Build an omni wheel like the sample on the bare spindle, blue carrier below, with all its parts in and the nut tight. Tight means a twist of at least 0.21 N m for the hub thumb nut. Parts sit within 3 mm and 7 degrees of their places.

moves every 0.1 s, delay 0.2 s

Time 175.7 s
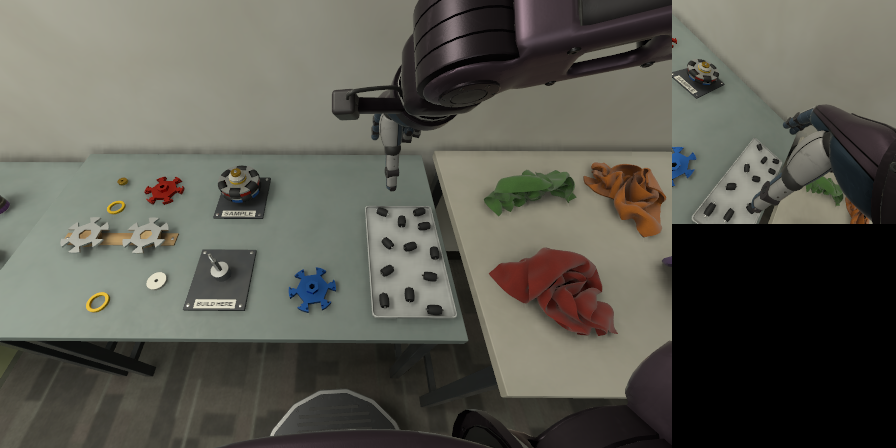C553 R511565325500600500487500599081t513489603i520589604m505590605r491533556l482533550e578503287 E493553

E438492
hold
hold
hold
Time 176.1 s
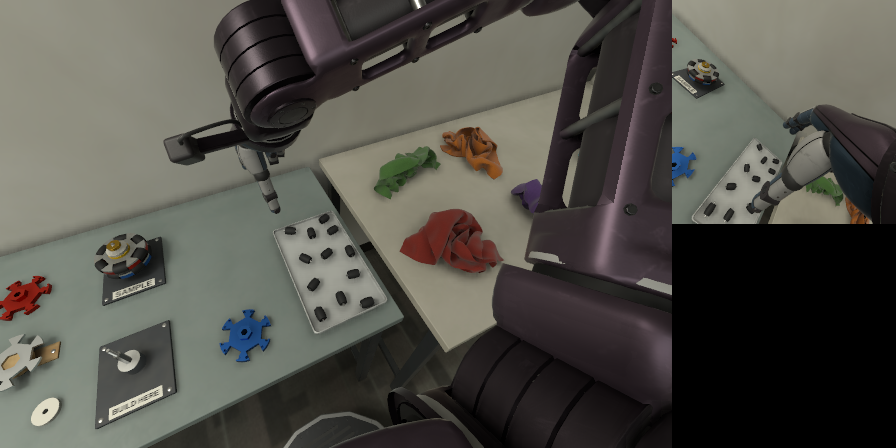C550 R474566320500600500450500587081t513489603i520589604m505590605r491533556l482533550e550504312 E471550

hold
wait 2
R494513499500499500500t500504501i500495501m500495500
R488528499500498500500t500512501i500485501m500488500
R483539498500495500500t500511501m500488500
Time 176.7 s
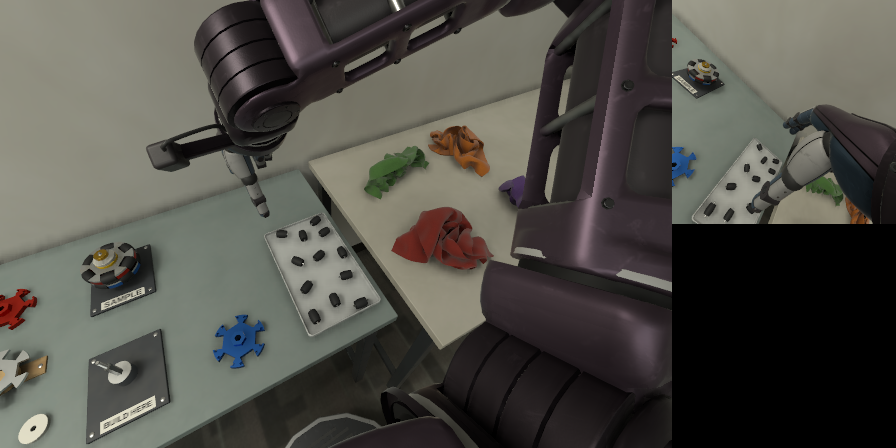C550 R472566320500600500448500586081t513489603i520589604m505590605r491533556l482533550e548504313 E469550

R480545497500493500500t500513500i500489500m500488500
R480548495500492500500t500511500i500496500m500489500e470522517
R481549494500491500500t500505500i500495500m500495500e470526516
R482548492501489501500t500505500i500496500m500495500e472531516
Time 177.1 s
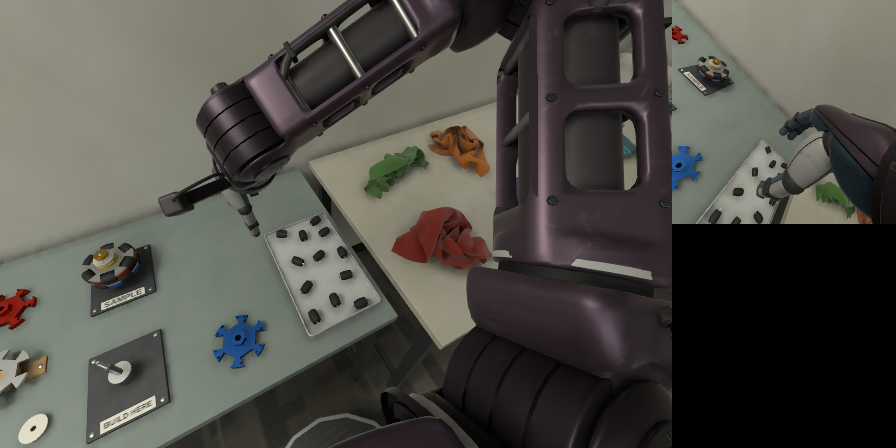C550 R466581319500600500443500582062t513502605i520574605m505577605r491533556l482533550e539510319 E469550

R482548491501488501500t500509500i500496500r500501499l501500499e473535515
R483549490500487500500t500502500i500499500m500498500l501500500
R484550489500487500500t500510499i500494499m500494499l500500499e482549514
R485551489500487501500t500497500i501500500m500499500l500500501e486552512
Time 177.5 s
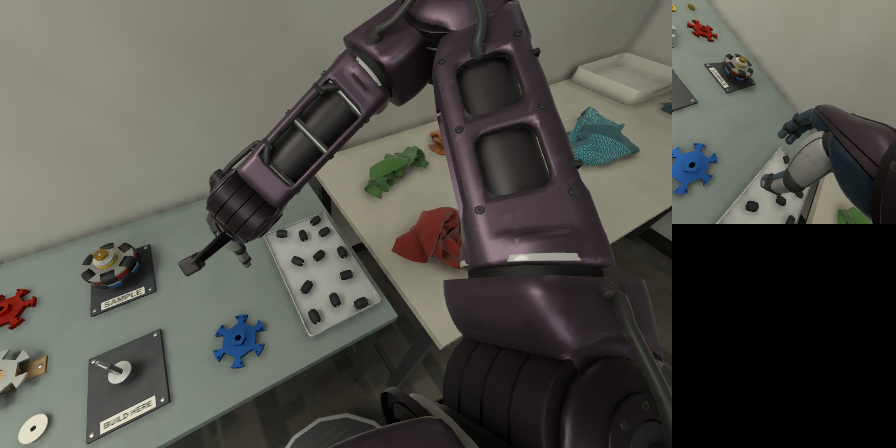C550 R458602316500600500431500572047t513510605i520569605m505569605r491533556l482533550e526522325 E469550

R487550489500487501500i500501500m500501500l500500501e488548508
R488549488500487500500l501500500e490550504
R487549487501488500500
R487550486501489501500
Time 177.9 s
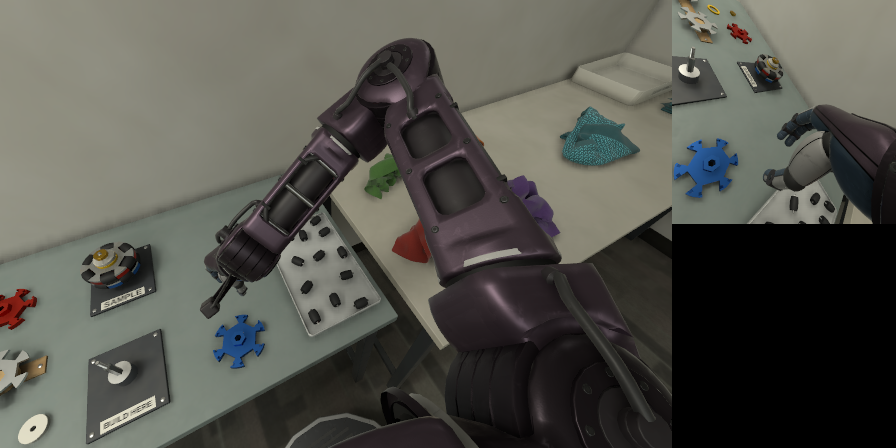C550 R452624312501600500418501558042t513512605i520567605m505567605r492534555l482533550e519542330 E469550

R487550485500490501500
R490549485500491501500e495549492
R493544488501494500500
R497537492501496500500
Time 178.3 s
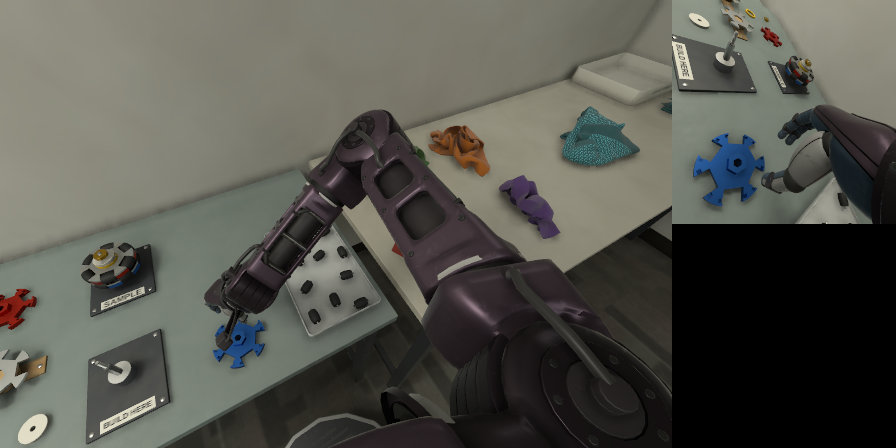C550 R446645306501600500410501544046t513510605i520569605m505569605r492534555l483533550e513562329 E469550

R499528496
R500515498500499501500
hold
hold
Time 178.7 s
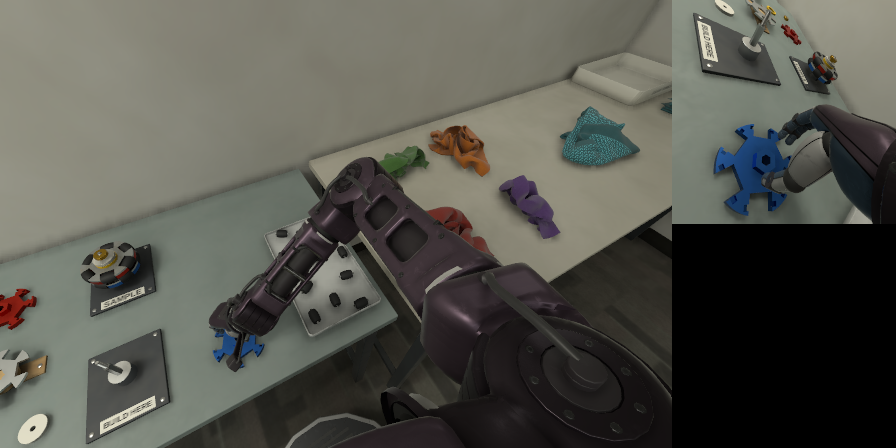C550 R445661303501600500407501537046t513510605i520569605m505569605r492534555l483533550e512577325 E469550

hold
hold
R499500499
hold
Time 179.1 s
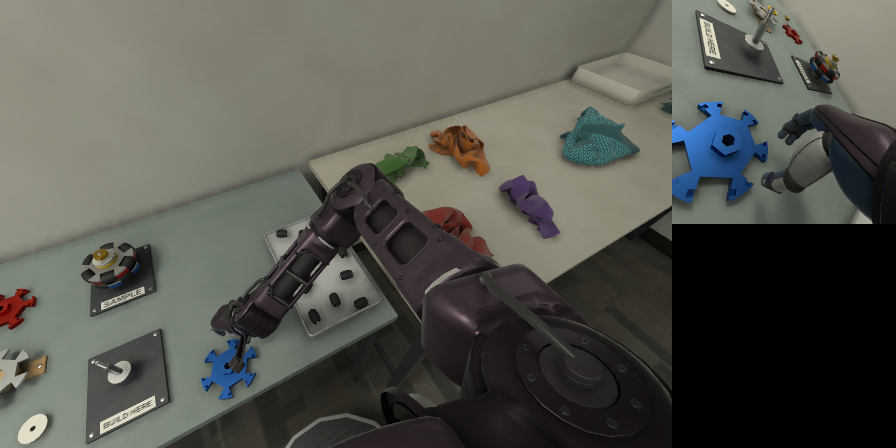C550 R445662303500600500407500537046t513510605i520569605m505569605r492534555l483533550e512578325 E469550

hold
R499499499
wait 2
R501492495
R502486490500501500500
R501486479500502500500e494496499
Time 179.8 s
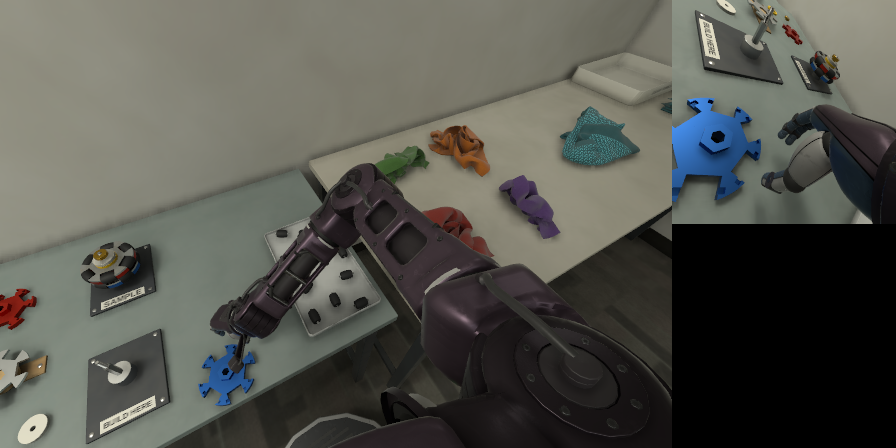C550 R445662303500600500407500537046t513510605i520569605m505569605r492534555l483533550e512578325 E469550

R500491469501502500500
R495499465501503500500
R491507469500503499500
R492511479e493523488
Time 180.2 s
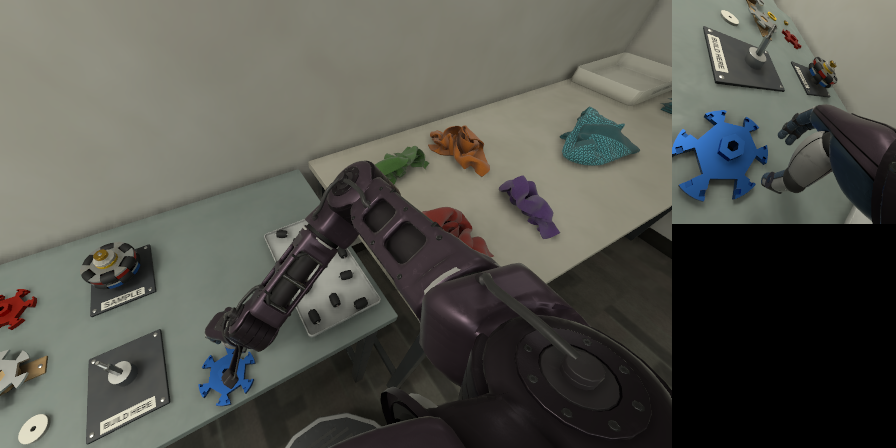C550 R445657293500600501408499539046t513510605i520569605m505569605r492534555l483533550e509580323 E469550

R495512489500501500500
R498509496
hold
hold
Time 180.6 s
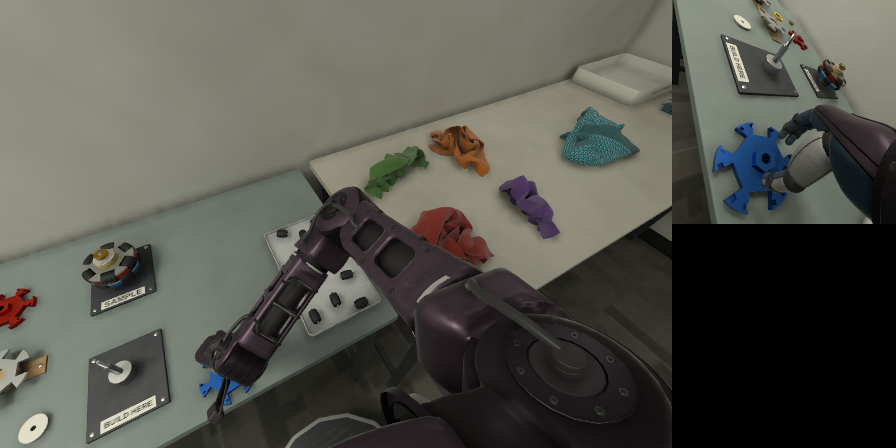C550 R443661286501600500409500542046t513510605i520569605m505569605r492534555l483533550e507586320 E469550

hold
R500505498
R500511498500499500500e505511496
R500512498e507514495
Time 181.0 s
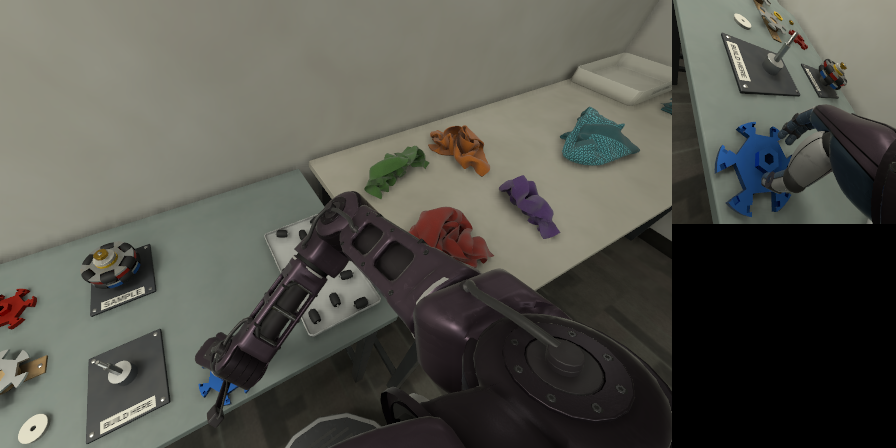C550 R442662286500600501409500542046t513510605i520569605m505569605r492534555l483533550e507587319 E469550

R500509500e507512496
R500507500
hold
R499502499
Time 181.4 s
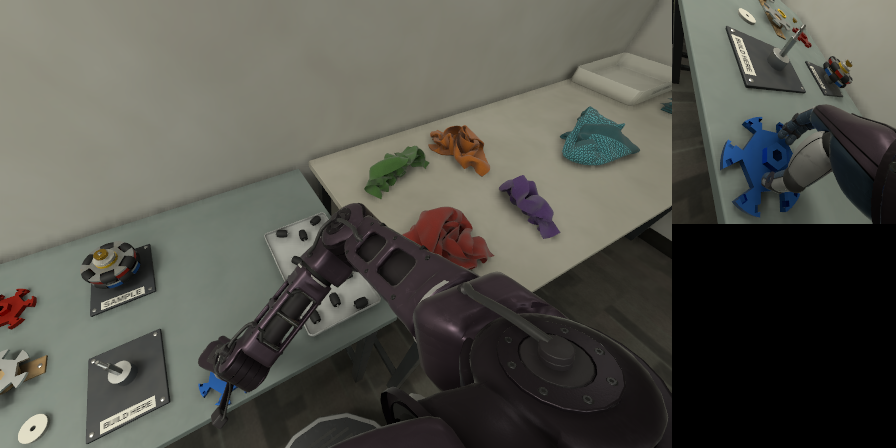C550 R442667285500600500409500541046t513510605i520569605m505569605r492534555l483533550e509592317 E469550

hold
R500500499
hold
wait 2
Rt500506500i500495500m500495500
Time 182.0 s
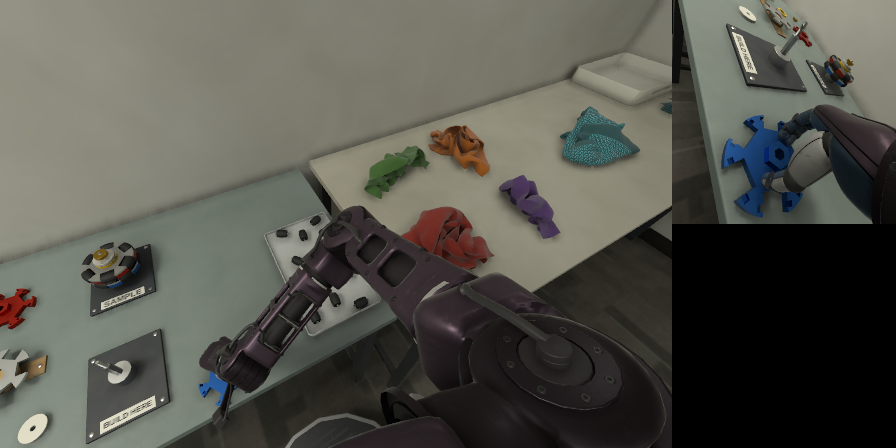C550 R442667285500600500409500541046t513510605i520569605m505569605r492534555l483533550e509592317 E469550

hold
Ri500495500m500495500
Rt500505500i500495500m500495500
Rt500504500i500495500m500495500
Rt500504500i500495500m500495500
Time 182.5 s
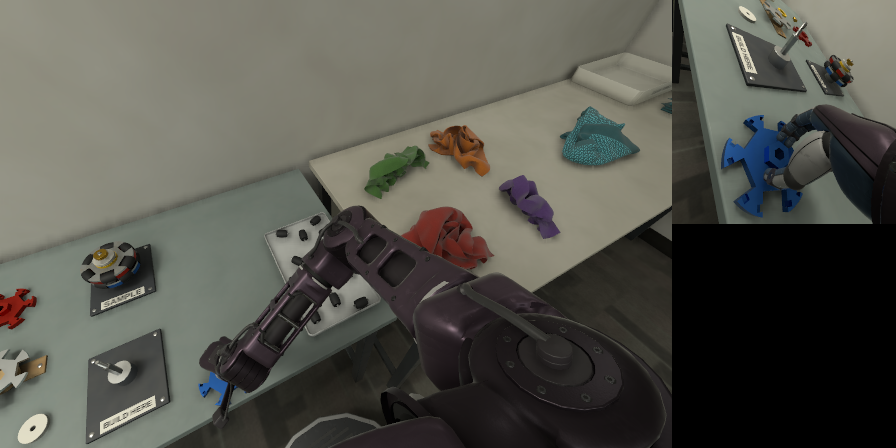C550 R443667286500600500409500541036t513515605i520564605m505564605r492534555l483533550e509592317 E469550

Rt500504500i500495500m500495500
Rt500505500i500495500m500495500
Rt500505499i500498499m500498499
Rt501516495i499493498m500493497r500500499l500500499
Rt502526490i498488496m500488495r500500498l500500498
Rt503529489i498485496m499486495
Ri498484495m499485494r500500498l501500498
Rr500500498l501500498
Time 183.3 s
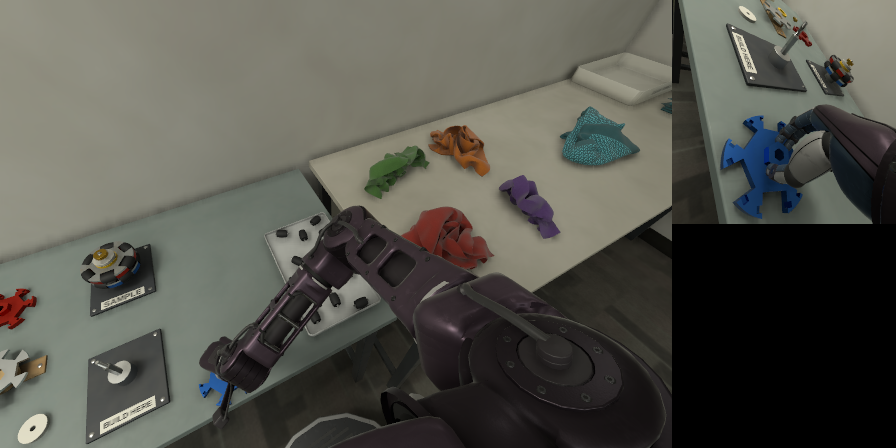C550 R443667285500600500409500541024t513521604i519558605m506558605r492534554l482533549e509592317 E469550

Rt503528489r500500498
Rr500500498l500500498
hold
R499491499r500500498l500500498
R499476499
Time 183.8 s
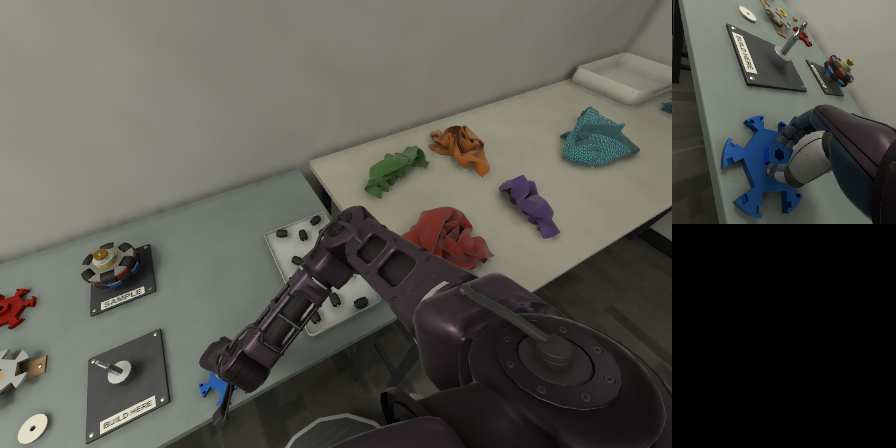C550 R443667285500600500409500541024t513521604i519558605m505557605r492534551l483533546e509592317 E469550

R498461499
R498449499r500501498l500501499e497469514
R498445499e495465514
R499448498e495466512
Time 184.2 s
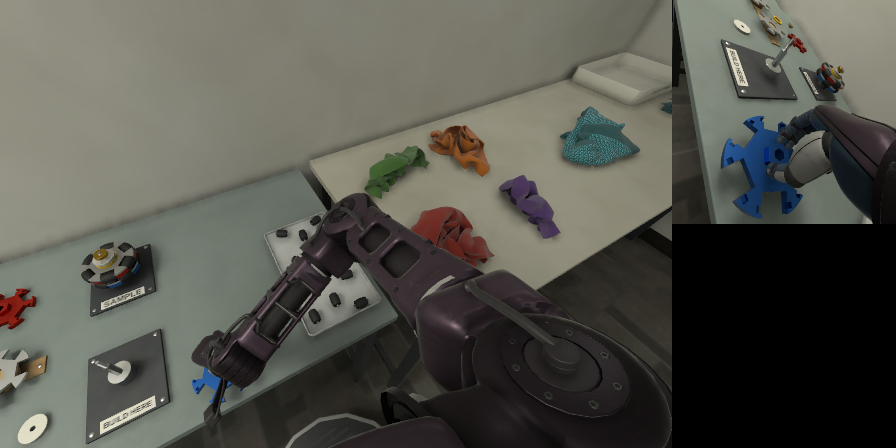C550 R442656285500600500409500541024t513521604i519558605m505557605r492534549l482533545e509588319 E469550

R500456498e496470509
R500465498e495473506
R500477498t502528489r500501499l500501499e496479504
R500489498
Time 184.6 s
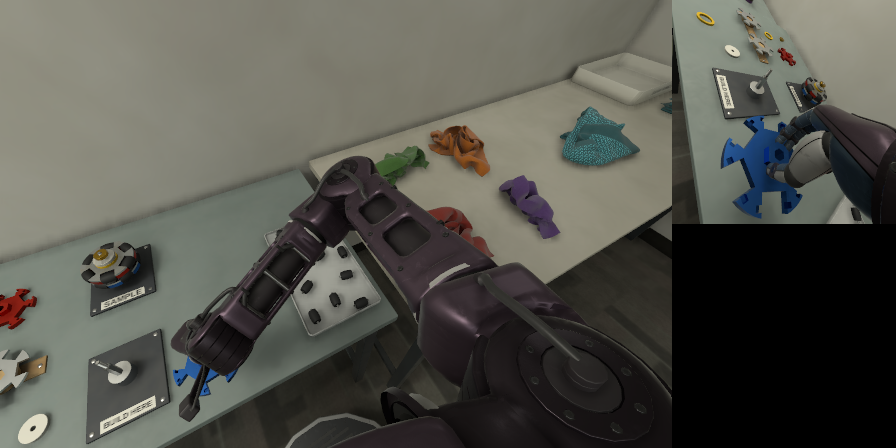C550 R442636285500600501409500541024t513521604i519558605m505557605r492535548l482534544e508574324 E469550

hold
hold
B500500501
B501503508
B504507522
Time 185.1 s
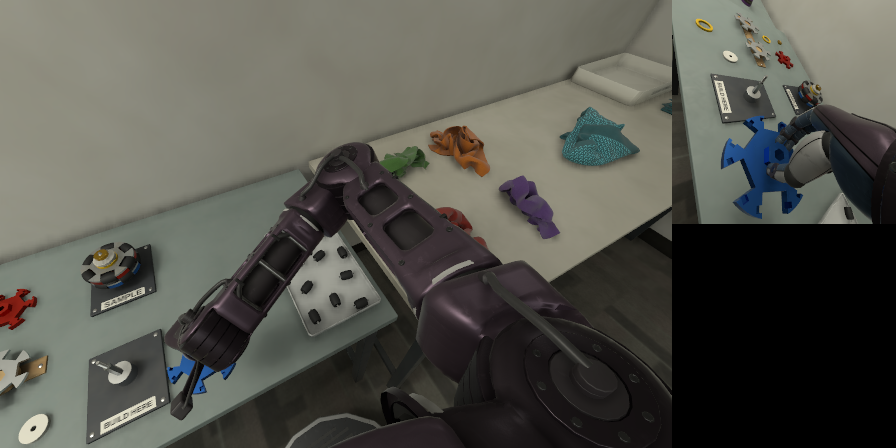C550 R442632285500600500409500541024t513521604i519558605m505557605r492536547l482535543e507569325 E469550

B507513538
B509517551
B510521561
B510523569
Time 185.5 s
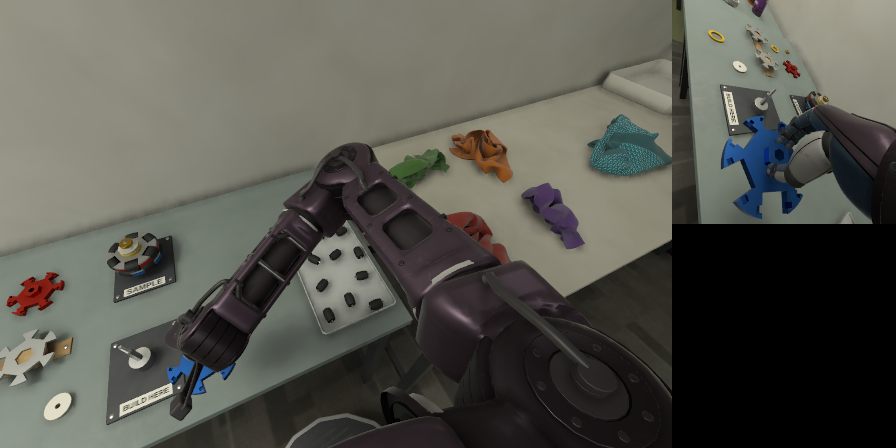C550 R442632285500600500409500541024t513521604i519558605m505557605r492536547l482535543e506569325 E469550

B511524572
B511524570
B510523565
R500499499 B509520558
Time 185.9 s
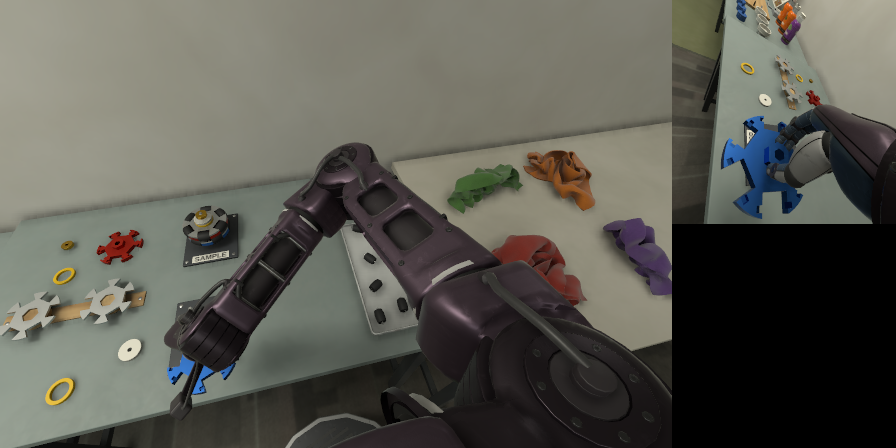C550 R442632285500600500409500541024t513521604i519558605m505557605r492536547l482535543e511569325 E469550

B508515546
B505510531
B502505516
hold
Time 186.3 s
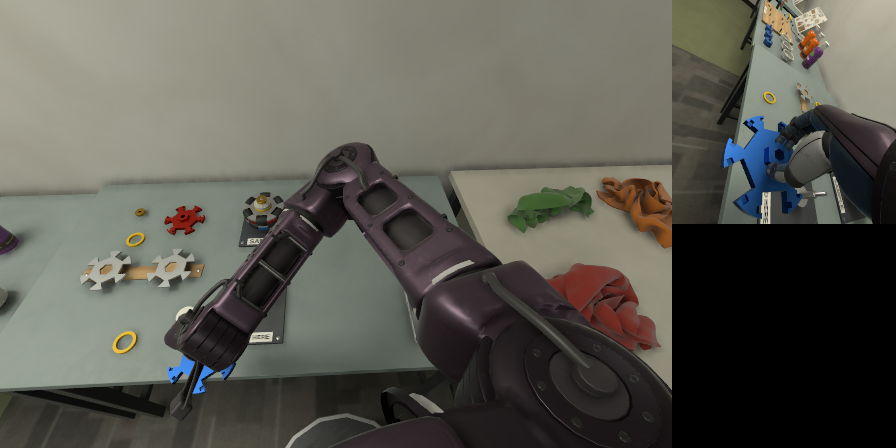C550 R443632285500600500409500541024t513521604i519558605m505557605r492536547l482535543e509569325 E469550

hold
hold
hold
hold
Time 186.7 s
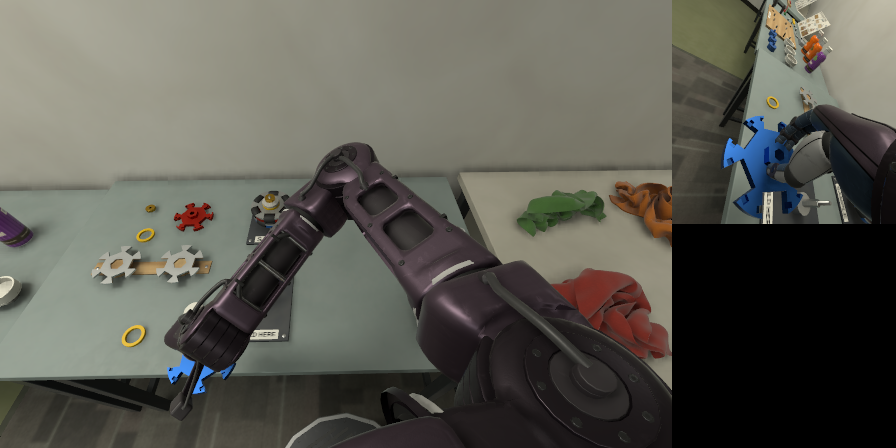C550 R442632285500600500409500541024t513521604i519558605m505557605r492536547l482535543e506569325 E469550

hold
hold
R503495508
R506492519500501500500
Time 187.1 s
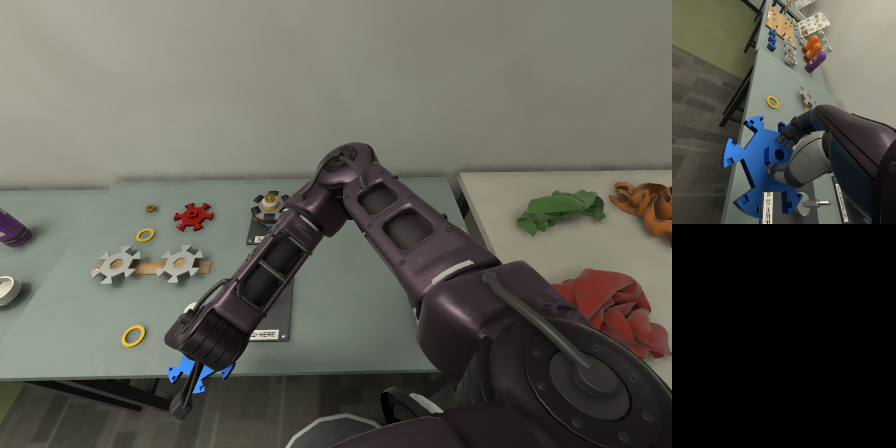C550 R442632285500600500409500541024t513521604i519558605m505557605r492536547l482535543e507569325 E469550

R510493533
R513498545500502501500
R514504553e539488509
R514508554500502500500e535491506
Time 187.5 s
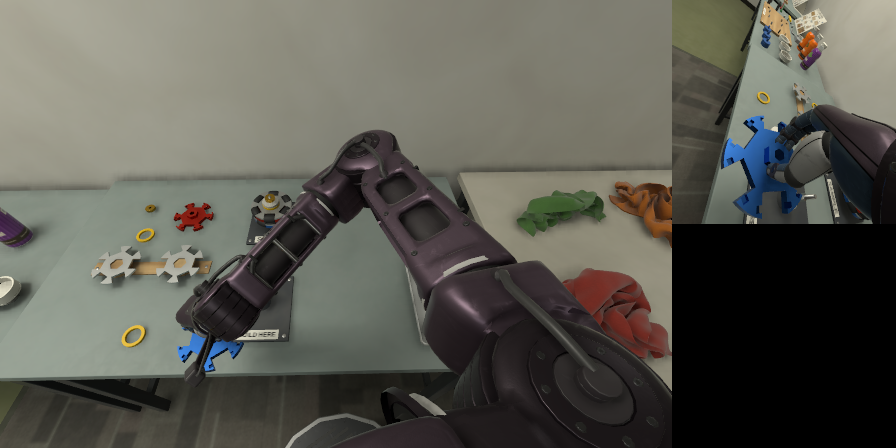C550 R445630295500600500409500542024t513521604i519558605m505557605r492536547l482535543e514566328 E469550

R513511550500502500500e531494504
R513513545500502501500e524499501
R509513532e515502500
R506514519501501500500e508504500
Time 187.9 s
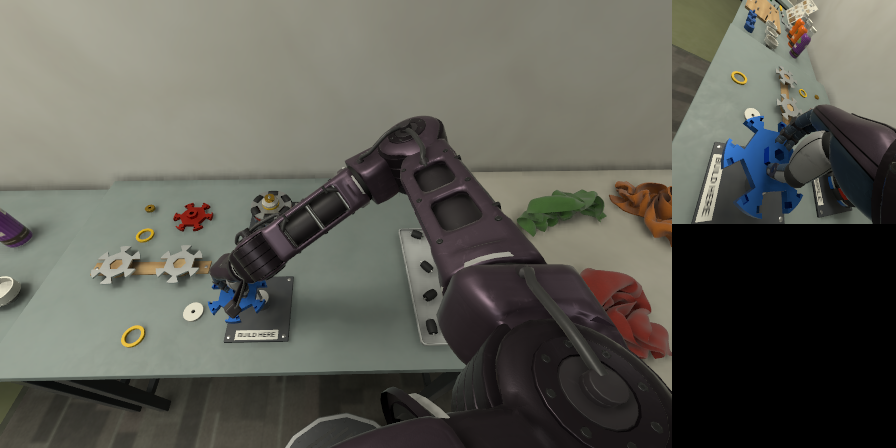C550 R451635320499600500411499545024t513521604i519558605m505557605r492536547l482535543e531563331 E469550

R502508508
hold
R500499499
hold
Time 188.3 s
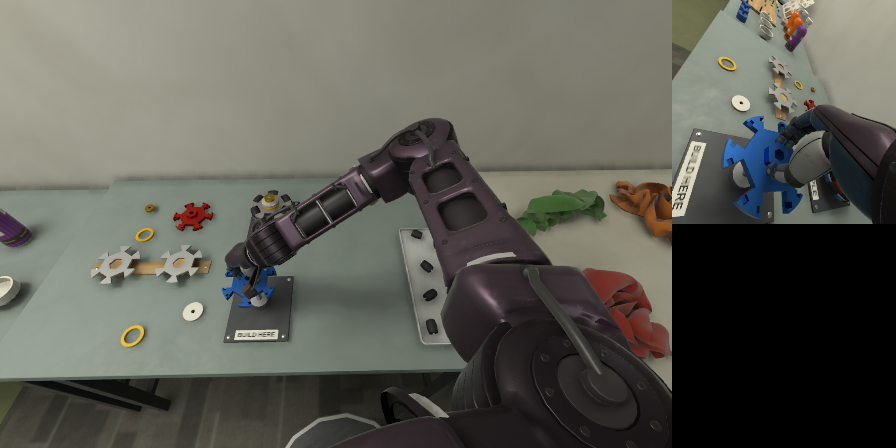C550 R453638325499600500411499546024t513521604i519558605m505557605r492536547l482535543e532563331 E469550

R500499498
hold
R500499499
R501499499499501500500
R502505499
R501513499
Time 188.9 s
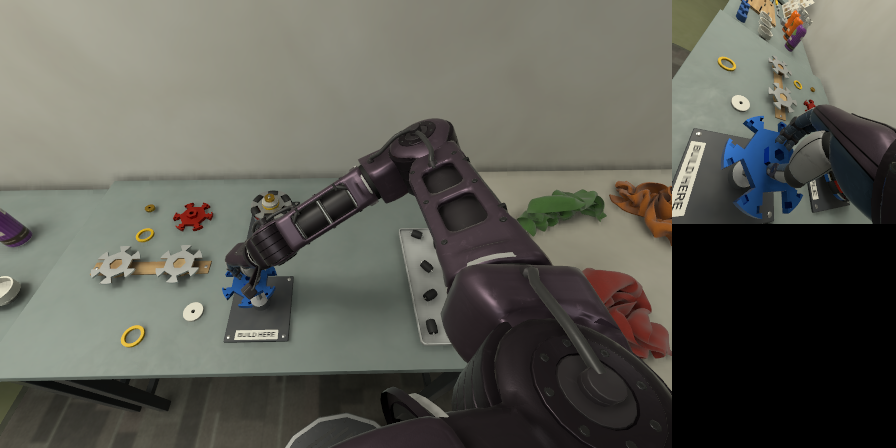C550 R453639325499600500411499546024t513521604i519558605m505557605r492536547l482535543e532564331 E469550

R501518498
R500517498
R500513499
R499508499
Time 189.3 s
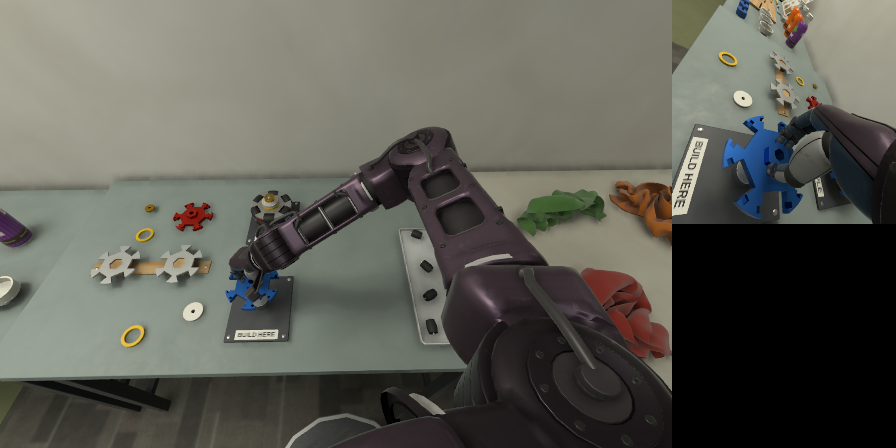C550 R454643325499600499411499546024t513521604i519558605m505557605r492536547l482535543e533567330 E469550

R499504498
hold
hold
hold
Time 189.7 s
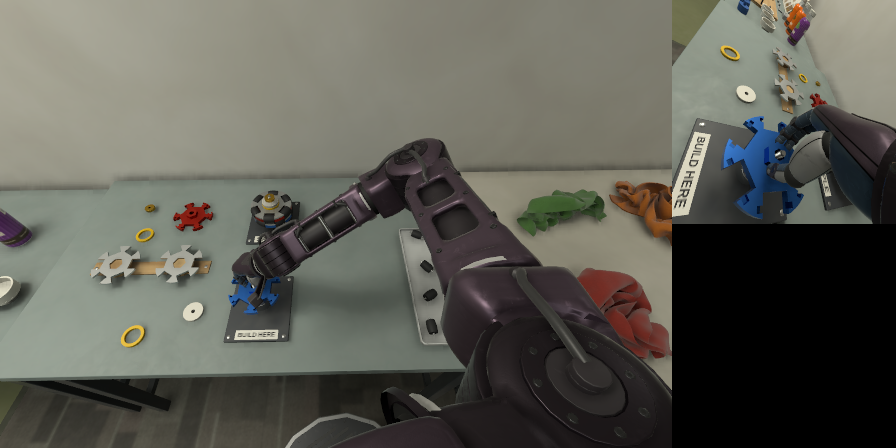C550 R454648326499600499412499547024t512521604i519558605m505557605r492536547l482535543e532571330 E469550

hold
R500511499498500501500
R500522500497500501500
R500525500498500501500e495513496
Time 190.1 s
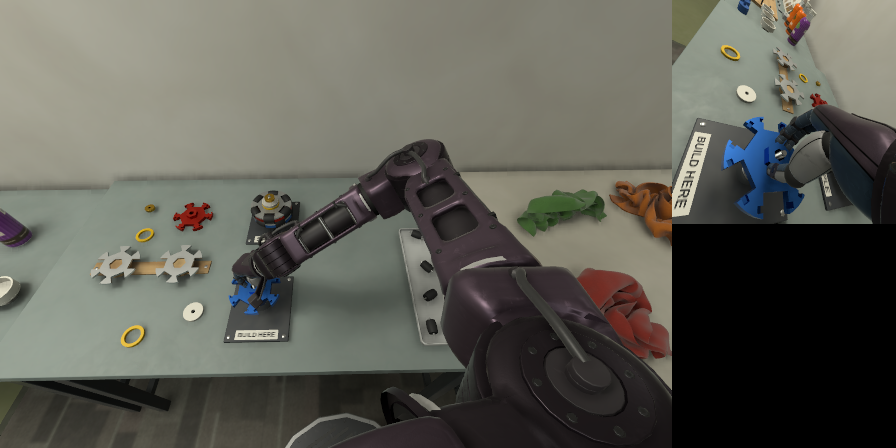C550 R454648325499600499412499547024t512521604i519558605m505558605r492536547l482535543e532571330 E469550

R499521499e495512496
R499511499e498508497
Re500503499
hold
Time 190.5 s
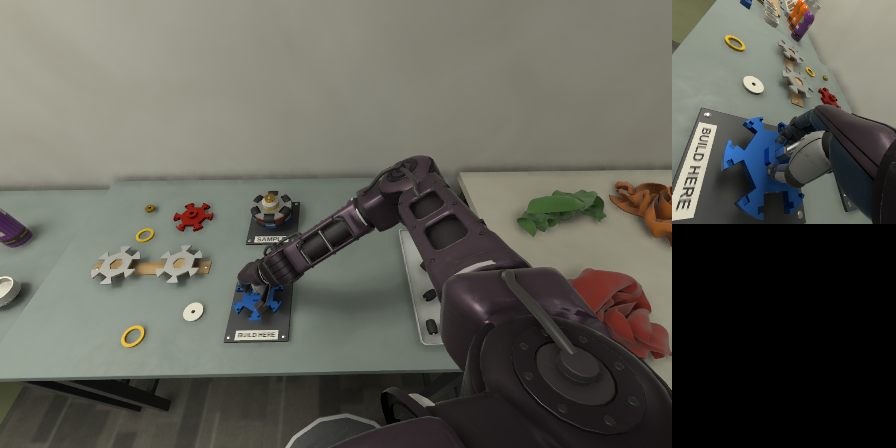C550 R454659326498600496412500547024t512521604i519557605m505557605r492536547l482535543e531577328 E469550

hold
R500500499t501522493i500489497m500489496
Rt500508498i500496499m500496499
Rt500499500i500501500m500501500
Rt500497500i499503500m500503500
